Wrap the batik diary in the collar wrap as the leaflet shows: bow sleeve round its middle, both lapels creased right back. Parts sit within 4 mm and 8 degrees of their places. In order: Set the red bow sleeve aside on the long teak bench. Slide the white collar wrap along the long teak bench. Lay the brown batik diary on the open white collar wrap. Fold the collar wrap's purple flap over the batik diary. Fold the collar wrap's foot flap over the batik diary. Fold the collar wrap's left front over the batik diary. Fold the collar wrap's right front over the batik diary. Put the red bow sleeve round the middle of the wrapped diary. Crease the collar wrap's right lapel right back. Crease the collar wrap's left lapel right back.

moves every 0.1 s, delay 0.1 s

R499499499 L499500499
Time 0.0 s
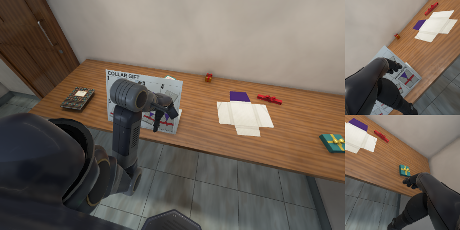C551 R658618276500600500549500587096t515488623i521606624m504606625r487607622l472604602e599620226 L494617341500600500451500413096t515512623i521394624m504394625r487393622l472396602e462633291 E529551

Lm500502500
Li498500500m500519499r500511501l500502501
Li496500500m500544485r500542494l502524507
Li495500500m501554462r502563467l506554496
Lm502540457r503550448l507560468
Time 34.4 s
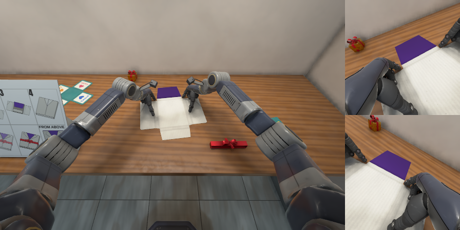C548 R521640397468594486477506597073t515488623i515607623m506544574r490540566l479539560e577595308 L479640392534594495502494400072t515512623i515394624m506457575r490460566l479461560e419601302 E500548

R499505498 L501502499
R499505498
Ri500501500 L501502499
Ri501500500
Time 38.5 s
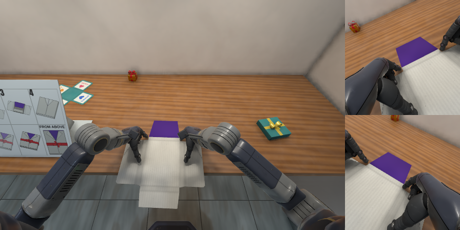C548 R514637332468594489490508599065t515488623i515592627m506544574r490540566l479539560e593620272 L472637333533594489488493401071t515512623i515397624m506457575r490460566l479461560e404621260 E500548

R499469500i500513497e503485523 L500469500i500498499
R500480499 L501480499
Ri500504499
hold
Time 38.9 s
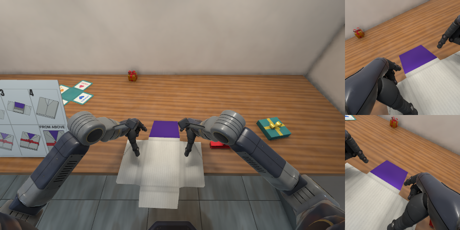C548 R514628333468594489489508599072t515487623i515604624m506544574r490540566l479539560e594616279 L473628333533594489488493401070t515512623i515398625m506457575r490460566l479461560e403617266 E500548

R500500499
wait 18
L500499499
hold
hold
hold
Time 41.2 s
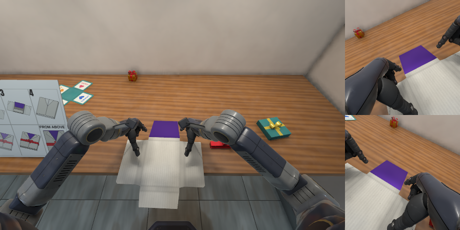C548 R514628333468594489489508599072t515488623i515605624m506544574r490540566l479539560e594616279 L473628333533594489488493401070t515512623i515399625m506457575r490460566l479461560e403617266 E500548

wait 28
E501500
E514499
E539497
E570494
E601492
E627490
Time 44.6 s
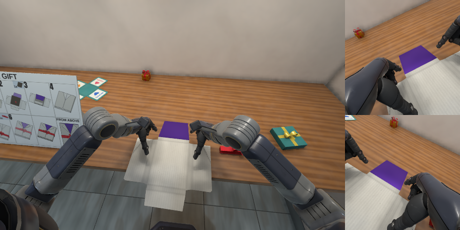C547 R532628328466594495508508599072t515488623i515605624m506544574r490540566l479539560e601616260 L492628337530594483469493405070t515512623i515399625m506457575r490460566l479461560e410618283 E511547

E646489
E654489
E653489
E642490
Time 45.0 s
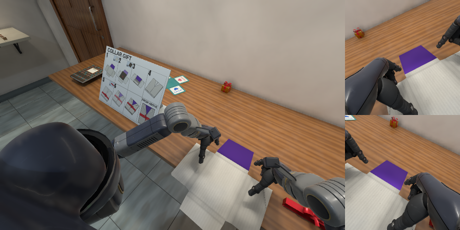C544 R582629292470594516565508576072t515488623i515605624m506544574r490540566l479539560e598617197 L554629323515594469420493441070t515512623i515399625m506457575r490460566l479461560e457618327 E547544

E621491
E593493
E559495
hold
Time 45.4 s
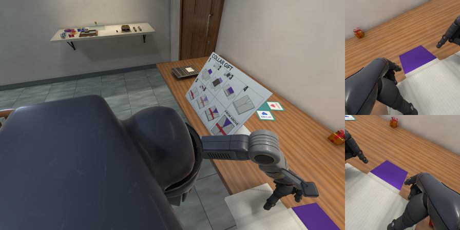C542 R601630245481594529594508534072t515488623i515605624m506544574r490540566l479539560e568618154 L592630285497594465401493488070t515512623i515399625m506457575r490460566l479461560e509619336 E576542

hold
hold
hold
hold
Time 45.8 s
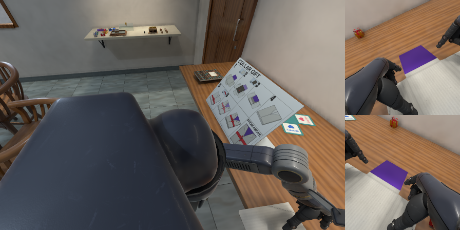C541 R602630238483594530596508528072t515488623i515605624m506544574r490540566l479539560e563618149 L595630279495594466400493495070t515512623i515399625m506457575r490460566l479461560e516619336 E580542

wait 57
R497481497501502499500t500504502i500498501 L497483499499498499500t500498501i500499500
R493464492502504498500i500497501 L493467497498496497500t500497501i500502501e513488508
R484460481503505497500t500503501i500497501 L483461491499495496500t500491502i500508502m500500498r500499498l500500498
R475466470503506497500 L474464485499495496500t500497501i500502500m500500499r500499500l501500500
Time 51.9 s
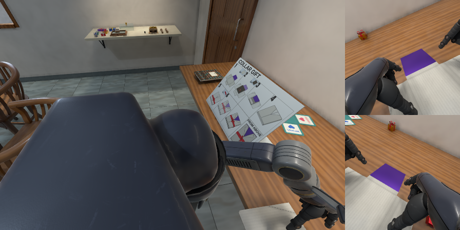C541 R598618234488593533597505523067t515491624i515603625m506544574r490540566l479539560e565615148 L592619277500593464401496490064t515508624i515403626m506457574r490460566l478461559e520616338 E580542

R472480464503506497500e475505480 L468477480498495497500t500501500i500495499m500499500
R474494467502504498500e464513481 L469492480499495497500m500500501r500500501l500500501
R483500480501502499500e473510489 L480499487
hold
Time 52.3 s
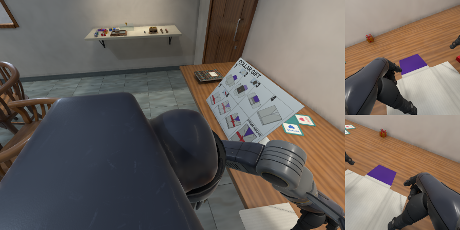C541 R589613222493593537599500517066t515491624i515602625m506544574r490540566l479539560e554619142 L581613270507593463401501483065t515508624i515401626m506456574r490459566l479461560e522617337 E580542

R500501500 L500501501499500501500
hold
hold
L498499499
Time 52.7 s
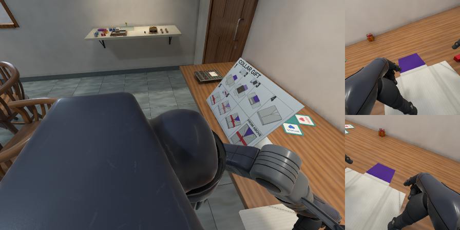C541 R589613221493593537599501517066t515491624i515602625m506544574r490540566l479539560e553619141 L581613270506592462401500483066t515509624i515400625m506457574r490459566l479461560e521617336 E580542

hold
R499500499
hold
hold
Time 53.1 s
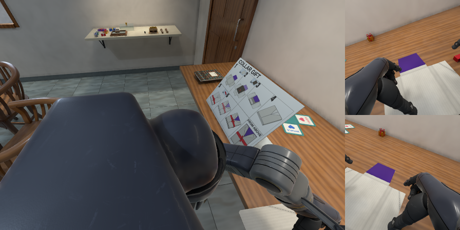C541 R589613221493593537599501517066t515491624i515602625m506544574r490540566l479539560e553619142 L581613270506592462401500483066t515509624i515400625m506457574r490459566l479461560e522617336 E580542

hold
B500501500
B500504500
B499509500
B499513500
